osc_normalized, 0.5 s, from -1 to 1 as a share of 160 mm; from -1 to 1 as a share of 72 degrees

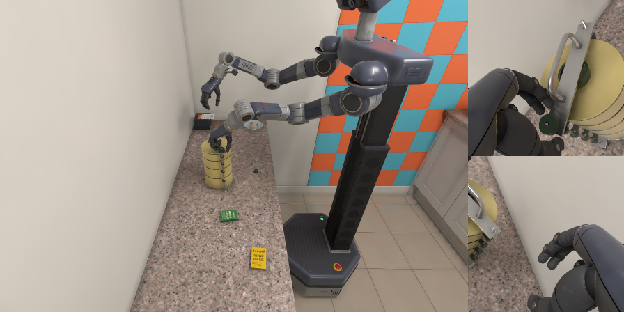R 639 -169 344, 0 0 -100, 77 64 0, 42, tips 15 19 125, 24 75 125, 6 75 125, -10 40 66, -21 39 60. L 576 100 259, 0 0 -100, -93 38 0, 38, tips 15 -20 124, 24 -73 125, 6 -73 125, -10 -40 66, -21 -39 59. Base. Camera 474 1012 872, 4 -81 -58, -100 -3 -3

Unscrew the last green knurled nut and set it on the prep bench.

[0.000, 0.000, 0.000, 0.000, 0.000, 0.000, 0.13, 0.000, 0.000, 0.000, 0.000, 0.000, 0.000, 0.000, 0.000, 0.000, 0.000, 0.000, 0.000, 0.000, 0.000, 0.000, 0.000, 0.000, 0.000, -0.003, 0.000, -0.006, 0.41, -0.001, -0.030, 0.000, 0.001, 0.035, -0.001, 0.000, 0.033, 0.000, 0.000, 0.000, 0.000, 0.000, 0.000, 0.000, 0.000, 0.000, 0.000]
